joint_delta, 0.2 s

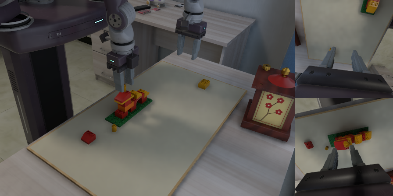R joints -31 20 43 101 17 13 14, 330 -8 135, 0 8 -100, 0 100 8, 38. L joints 11 27 26 105 0 22 79, 406 258 173, 0 0 -100, -100 -1 0, 49. Torso joints 740. Base. Camera 792 -567 583, -46 69 -57, 81 58 5

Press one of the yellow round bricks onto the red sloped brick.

R489516486509435493569503 L501497499502501501498500 B500500500
